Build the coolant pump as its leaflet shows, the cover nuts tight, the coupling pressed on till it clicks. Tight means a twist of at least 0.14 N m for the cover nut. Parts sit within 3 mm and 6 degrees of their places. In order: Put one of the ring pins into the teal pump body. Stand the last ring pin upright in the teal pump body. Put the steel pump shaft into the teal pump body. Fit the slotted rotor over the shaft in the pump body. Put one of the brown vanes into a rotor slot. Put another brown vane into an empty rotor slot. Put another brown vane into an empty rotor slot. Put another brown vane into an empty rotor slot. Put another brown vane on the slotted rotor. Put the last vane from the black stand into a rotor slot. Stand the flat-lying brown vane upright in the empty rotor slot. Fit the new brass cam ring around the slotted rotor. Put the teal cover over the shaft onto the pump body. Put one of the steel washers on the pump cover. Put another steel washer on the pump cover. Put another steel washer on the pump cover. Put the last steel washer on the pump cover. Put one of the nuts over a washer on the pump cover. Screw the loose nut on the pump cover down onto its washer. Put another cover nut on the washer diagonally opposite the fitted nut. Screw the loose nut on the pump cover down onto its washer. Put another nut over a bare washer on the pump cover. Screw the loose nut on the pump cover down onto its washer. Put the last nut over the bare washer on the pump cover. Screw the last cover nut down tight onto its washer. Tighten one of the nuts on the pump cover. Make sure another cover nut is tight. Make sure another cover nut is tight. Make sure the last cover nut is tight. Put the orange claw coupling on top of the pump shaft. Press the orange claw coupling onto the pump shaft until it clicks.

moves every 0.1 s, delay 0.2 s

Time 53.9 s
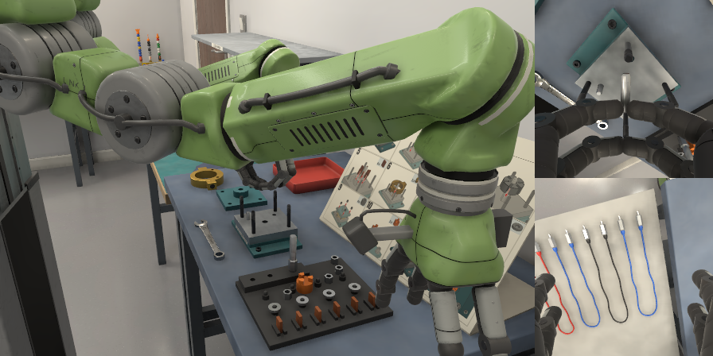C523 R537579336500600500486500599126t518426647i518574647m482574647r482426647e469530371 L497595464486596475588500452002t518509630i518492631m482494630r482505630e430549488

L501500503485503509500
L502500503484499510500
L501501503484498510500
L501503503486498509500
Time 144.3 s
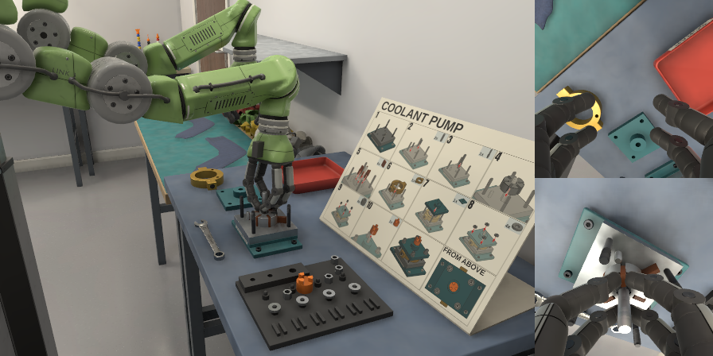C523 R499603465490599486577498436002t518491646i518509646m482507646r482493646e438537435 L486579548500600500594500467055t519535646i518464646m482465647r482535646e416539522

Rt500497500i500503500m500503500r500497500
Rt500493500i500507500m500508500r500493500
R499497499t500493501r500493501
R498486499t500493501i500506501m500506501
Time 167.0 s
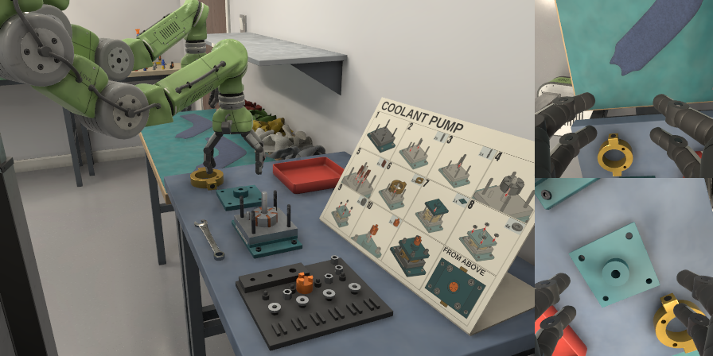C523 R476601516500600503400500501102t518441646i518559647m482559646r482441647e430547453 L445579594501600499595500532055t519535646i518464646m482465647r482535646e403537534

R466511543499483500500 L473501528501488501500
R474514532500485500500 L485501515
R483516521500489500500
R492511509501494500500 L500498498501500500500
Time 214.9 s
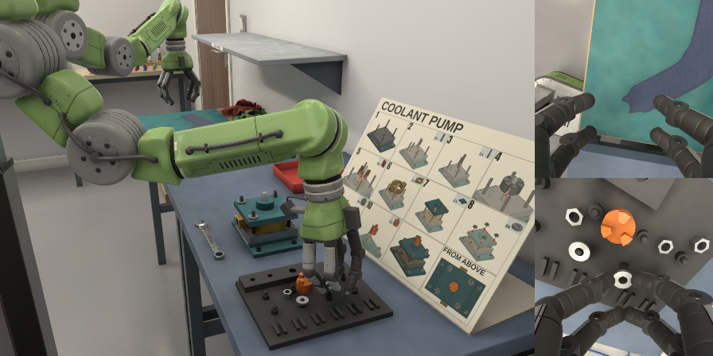C523 R527610404516598487564500577013t519485646i518514646m482506643r482494643e439554414 L431579610500600500586500551055t519535646i518464646m482465647r482535646e402537541

R488484545500486500500
R486485553500484500500t500509496i500486495m500495498r500505498
R485484557500482500500
R485484558500482501500
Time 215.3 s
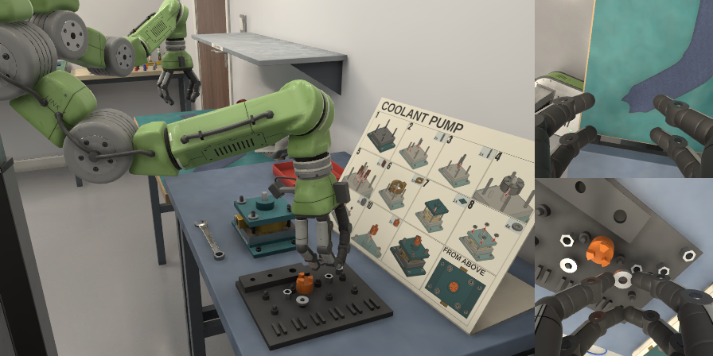C523 R523603419519598489550500587013t519485646i518514646m482506644r482494644e435555419 L431579610500600500586500551055t519535646i518464646m482465647r482535646e402537541

R485484558500482501500
R486486553500483500500t500510496i500485494m500494497r500506497
R488488547500485500500
R490497535501488501500
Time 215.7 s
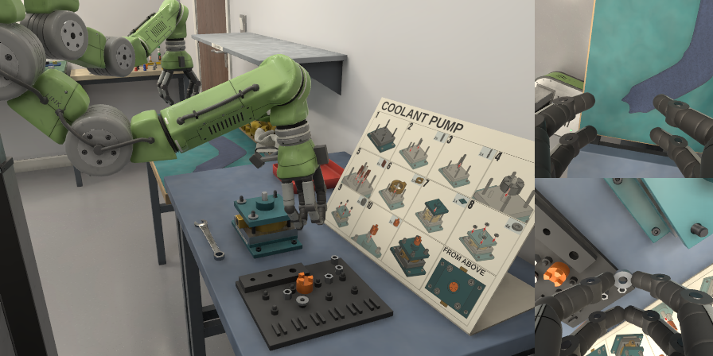C523 R517597444521598493526501597014t519485646i518514646m482506644r482494644e433554425 L431579610500600500586500551055t519535646i518464646m482465647r482535646e402537541

R494504523501492500500
R496506510501496500500
Rt500511496i500484493m500493497r500507497
hold
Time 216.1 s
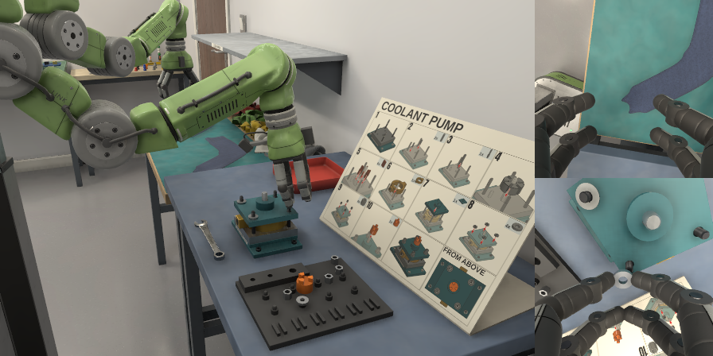C523 R514596458521598496511501599013t519485646i518514646m482506643r482494643e433554428 L431579610500600500586500551055t519535646i518464646m482465647r482535646e402537541

hold
R499500499
hold
Rt500510496i500485494m500494497r500506497
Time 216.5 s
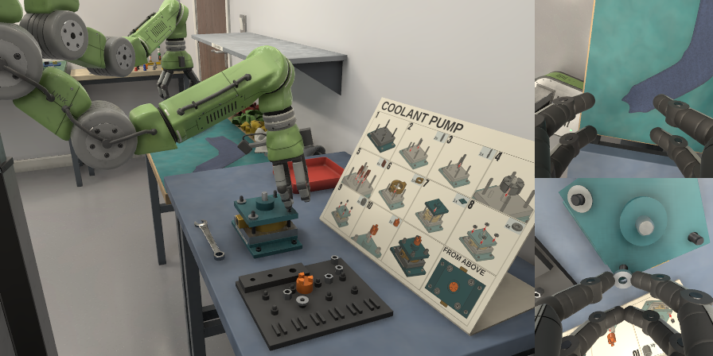C523 R514597458521598497511501599013t519485646i518514646m482506643r482494643e432554428 L431579610500600500586500551055t519535646i518464646m482465647r482535646e402537541

R500502499501500499500
R500503499
R499504499
R499503499
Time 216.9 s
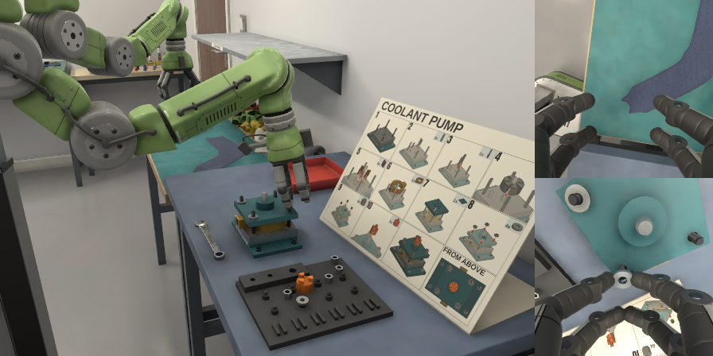C523 R514598458522598498511500599013t519485646i518514646m482506643r482494643e432554428 L431579610500600500586500551055t519535646i518464646m482465647r482535646e402537541

R499504499
R499504499
R499504499
hold
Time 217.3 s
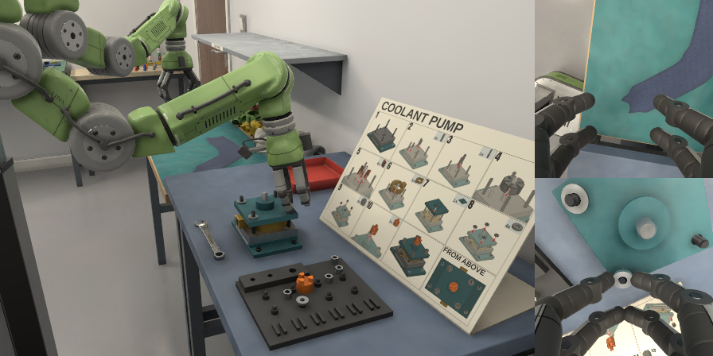C523 R514599458522598497511500599013t519485646i518514646m482506643r482494643e432555428 L431579610500600500586500551055t519535646i518464646m482465647r482535646e402537541

hold
R500501499t500508497i500489496m500495498r500505498
Rt500503499i500496499m500498499r500502499
Rt500499500i500501500m500501500r500499500
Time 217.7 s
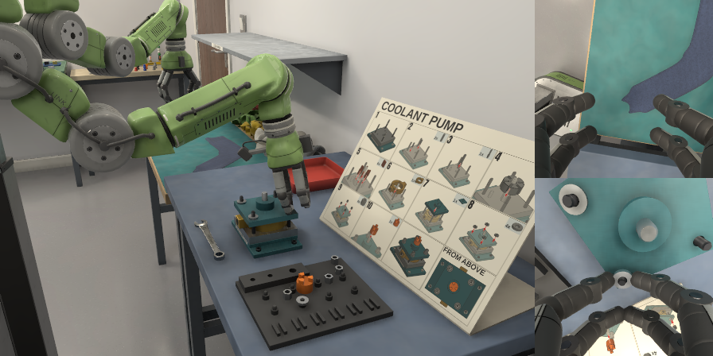C523 R514600458522598498511500599013t519485646i518514646m482506643r482494643e432555428 L431579610500600500586500551055t519535646i518464646m482465647r482535646e402537541

R499502499t500499500i500501500m500501500r500499500
Rt500498500i500502500m500502500r500498500
R499499498t500498500i500503501m500502500r500498500
R499489495500502500500t500495500i500508501m500508501r500492501
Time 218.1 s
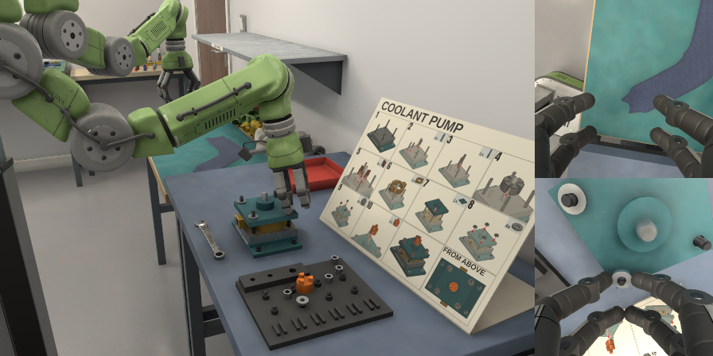C523 R514600458522598498511500599016t519482647i518514646m482508644r482492644e432555428 L431579610500600500586500551055t519535646i518464646m482465647r482535646e402537541

R500479489500504500500t500492500i500512501m500513502r500487502
R500484471500511500500t500495499i500508500m500513502r500487502
R500497452500519500500t500498500i500504500m500510502r500490502
R500506437500524500500
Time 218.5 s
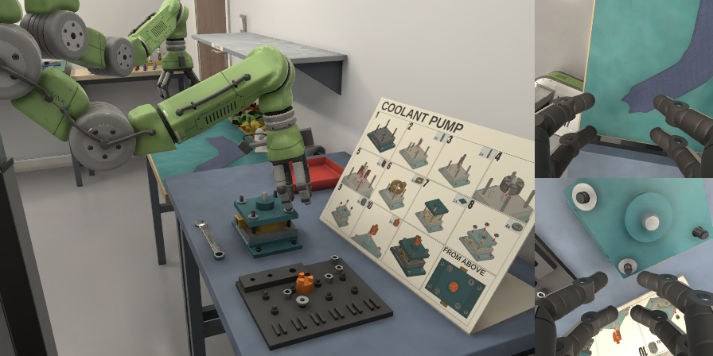C523 R514595453522598496518500598033t519475647i518524647m482518645r482482645e432554426 L431579610500600500586500551055t519535646i518464646m482465647r482535646e402537541

R501508431500526500500m500503501r500497501
R501510429500527501500
R501511430500527501500m500501500
R501514433499526500500r500499500
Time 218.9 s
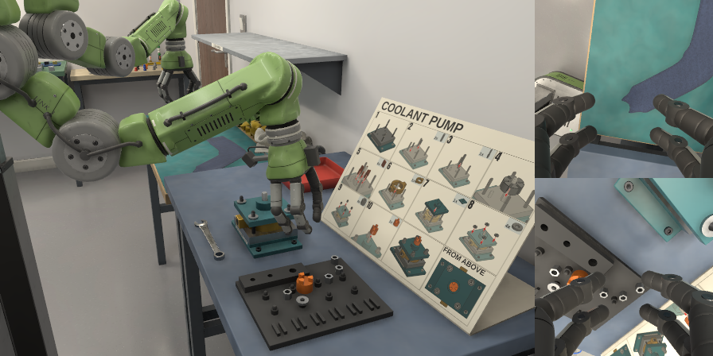C523 R515598426519598490552499586033t519475647i518525647m482524647r482476647e429556419 L431579610500600500586500551055t519535646i518464646m482465647r482535646e402537541

R501519440499525500500
R500525457499520500500
R500526474499515500500
R499518488499508500500
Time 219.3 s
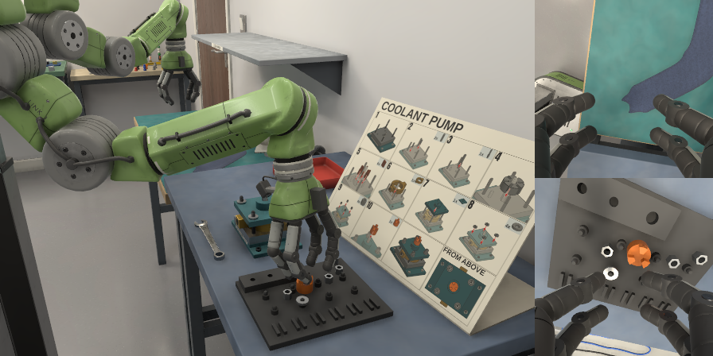C523 R515606402513598484577500563033t519475647i518525647m482524647r482476647e431557414 L431579610500600500586500551055t519535646i518464646m482465647r482535646e402537541

hold
R499501500500500499500
hold
hold
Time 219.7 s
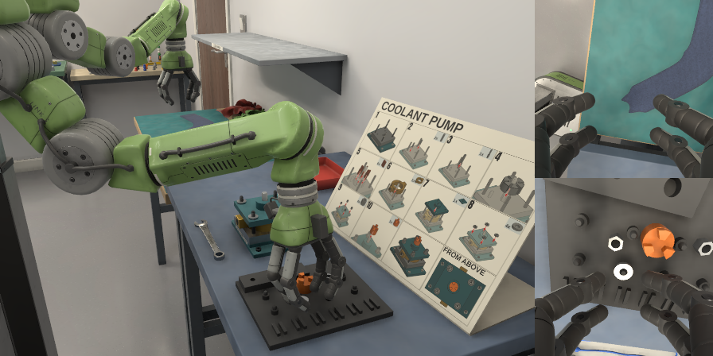C523 R515610399512598483582500557033t519475647i518525647m482524647r482475647e431558413 L431579610500600500586500551055t519535646i518464646m482465647r482535646e402537541

R499504499500500500500
R499508499
R499509499
R500507499
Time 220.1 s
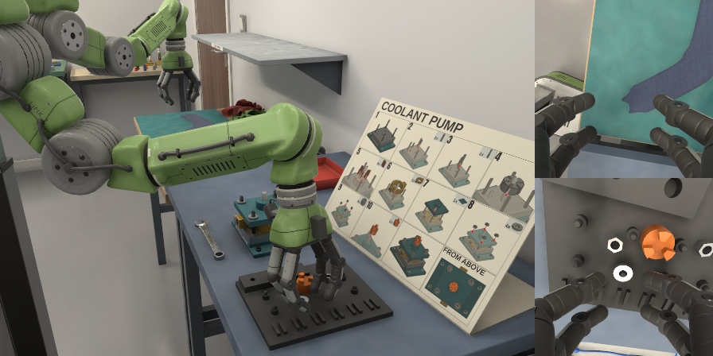C523 R515612399512598483582500557033t519475647i518525647m482524647r482475647e430558413 L431579610500600500586500551055t519535646i518464646m482465647r482535646e402537541

hold
hold
R499499499
hold
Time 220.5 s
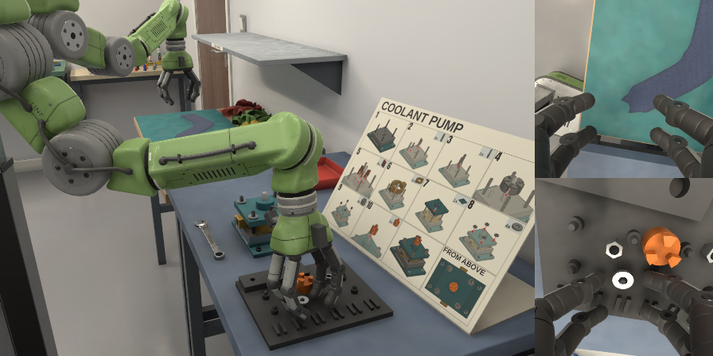C523 R515614398512598483582500557033t519475647i518525647m482524647r482475647e430558413 L431579610500600500586500551055t519535646i518464646m482465647r482535646e402537541

Rt500504500i500497500m500497500r500503500
R499500499500499500500t500509500i500492500m500492500r500508500
Rt500504500i500497500m500497500r500503500
Rt500505498i500492498m500492498r500508498
R499499500500501500500t500503500i500498500m500498500r500502500
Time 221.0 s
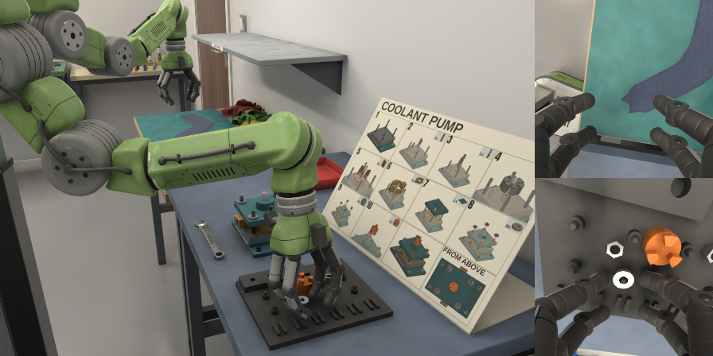C523 R515614398512598483581500558022t519482647i518520647m482519647r482480647e430558413 L431579610500600500586500551055t519535646i518464646m482465647r482535646e402537541

Rt500505500i500496500m500496500r500504500
Ri500497501m500497501r500503501
Rt499500500i500499500r500504500
Rt500505498i500493497m500494498r500506498
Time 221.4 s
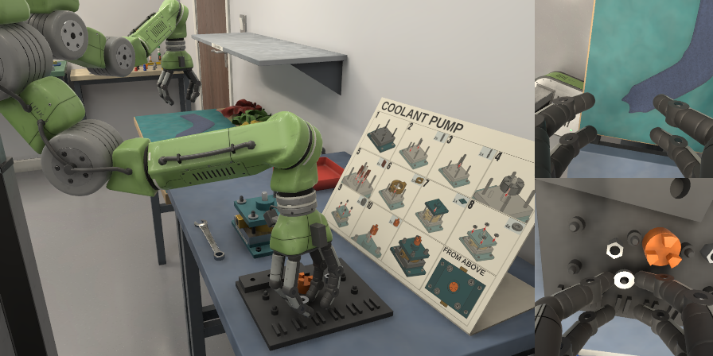C523 R515614398512598483582500557016t519485647i518517647m482516646r482484646e430558413 L431579610500600500586500551055t519535646i518464646m482465647r482535646e402537541

R500497499t500510496i500485494m500488495r500512495
R500494499t500514494i500481492m500484492r500516492
R499490499
R499489499t500515494i500481493m500490496r500510496
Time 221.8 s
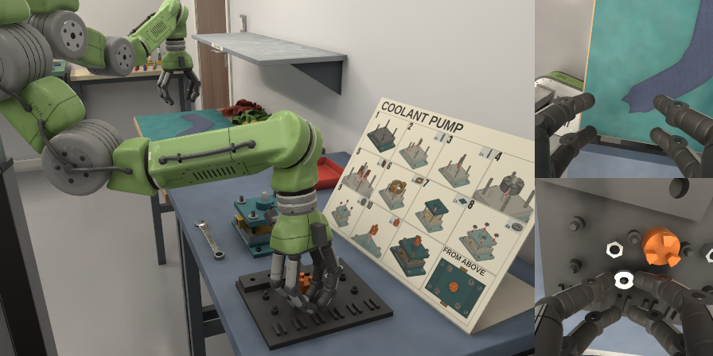C523 R515613398512598483582500557014t519486646i518515646m482506643r482494643e431558413 L431579610500600500586500551055t519535646i518464646m482465647r482535646e402537541

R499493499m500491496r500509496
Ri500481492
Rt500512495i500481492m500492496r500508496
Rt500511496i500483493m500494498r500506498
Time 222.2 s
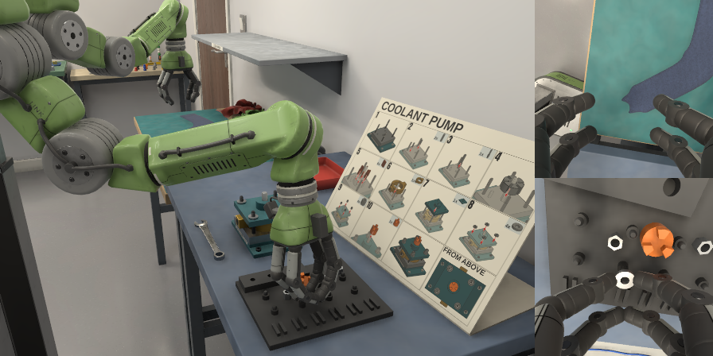C523 R515610398512598483582500557013t518487646i518516647m482506643r482494643e431558413 L431579610500600500586500551055t519535646i518464646m482465647r482535646e402537541

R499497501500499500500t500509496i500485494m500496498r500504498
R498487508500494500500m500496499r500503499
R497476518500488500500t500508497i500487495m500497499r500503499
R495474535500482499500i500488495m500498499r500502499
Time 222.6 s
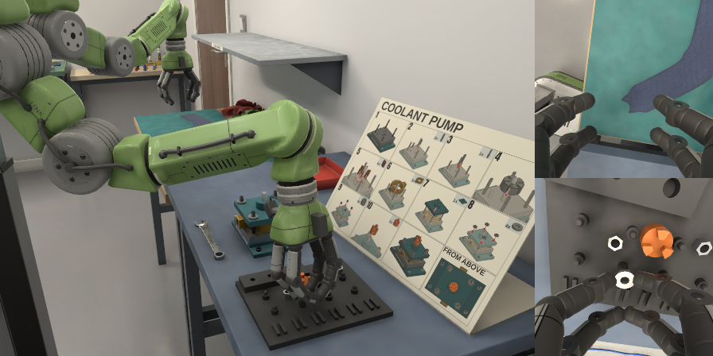C523 R515608400513598483580500560013t518487646i518516647m482506643r482494643e430557413 L431579610500600500586500551055t519535646i518464646m482465647r482535646e402537541

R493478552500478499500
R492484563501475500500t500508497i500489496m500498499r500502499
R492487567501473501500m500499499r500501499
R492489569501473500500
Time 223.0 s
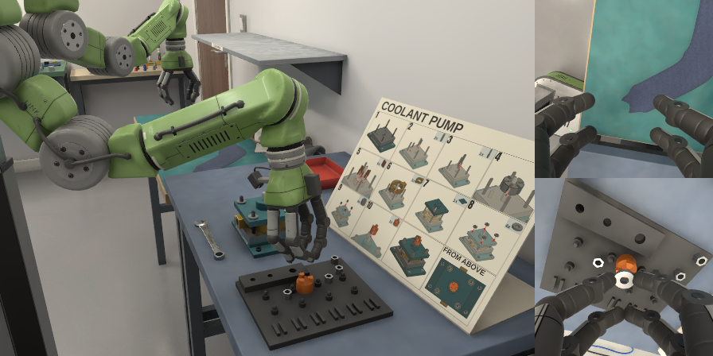C523 R513599419518598487559499581014t518486647i518516646m482507643r482493643e427557418 L431579610500600500586500551055t519535646i518464646m482465647r482535646e402537541

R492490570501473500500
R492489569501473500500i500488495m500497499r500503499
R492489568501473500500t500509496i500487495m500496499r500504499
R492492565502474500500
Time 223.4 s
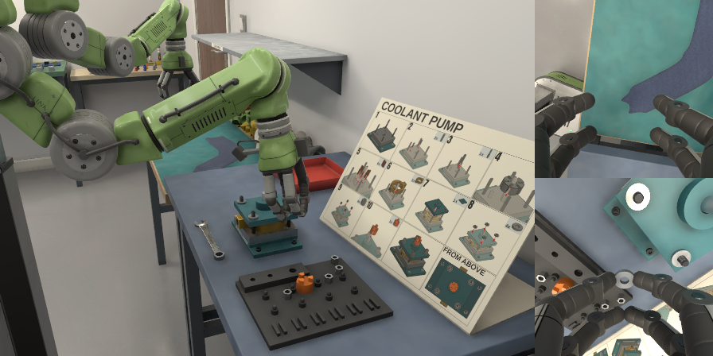C523 R510595449521598495524500597014t518486647i518516646m482507643r482493643e428556424 L431579610500600500586500551055t519535646i518464646m482465647r482535646e402537541

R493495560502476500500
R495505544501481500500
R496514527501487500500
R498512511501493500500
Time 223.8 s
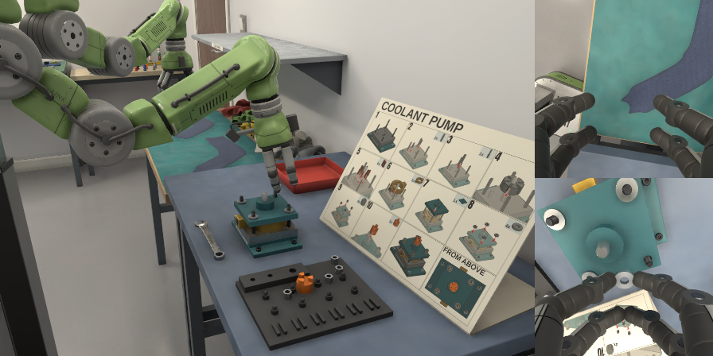C523 R508593473522598503491500600014t518486646i518516646m482506644r482493643e431554432 L431579610500600500586500551055t519535646i518464646m482465647r482535646e402537541

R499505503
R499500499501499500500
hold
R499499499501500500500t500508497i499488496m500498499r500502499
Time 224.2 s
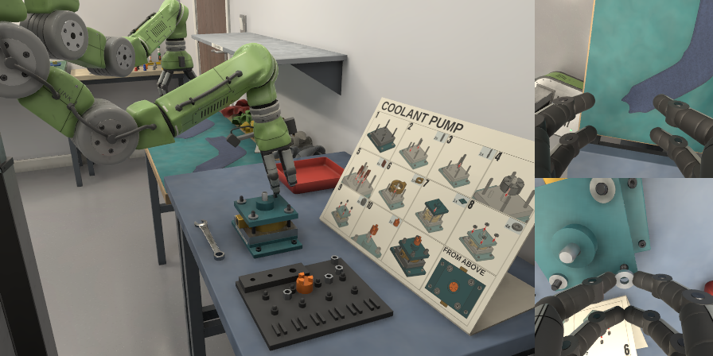C523 R507597476521598505484499599014t518486646i518516646m482506644r482493643e431554432 L431579610500600500586500551055t519535646i518464646m482465647r482535646e402537541

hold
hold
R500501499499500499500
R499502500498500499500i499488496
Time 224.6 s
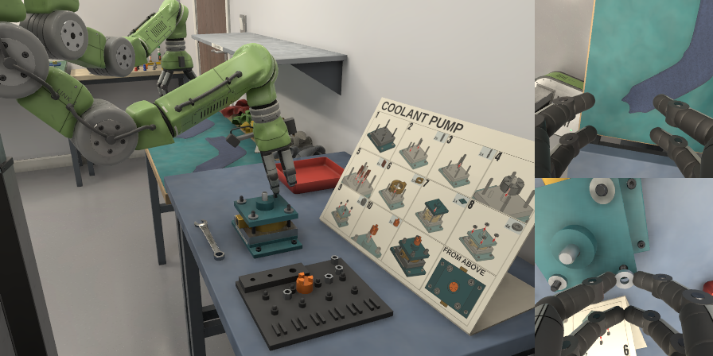C523 R507597476521598505484498599014t518486646i518516646m482507644r482493643e431554432 L431579610500600500586500551055t519535646i518464646m482465647r482535646e402537541

R499503500498500499500i499488496
R499503499i499488496
R499504498i499488495
R499504498
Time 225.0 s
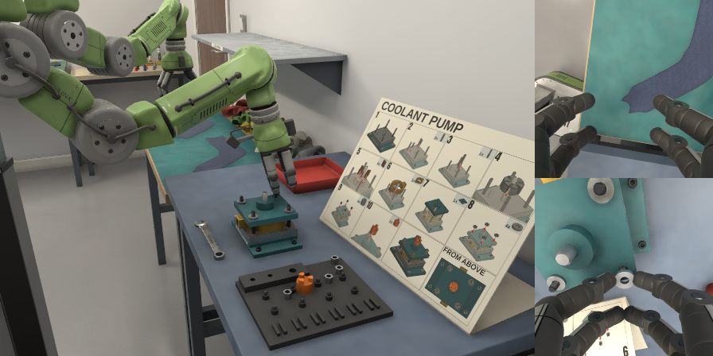C523 R507598477522597503484501599014t518486646i518516647m482507644r482493643e431554433 L431579610500600500586500551055t519535646i518464646m482465647r482535646e402537541

R499505498
R500503499
hold
R499500499
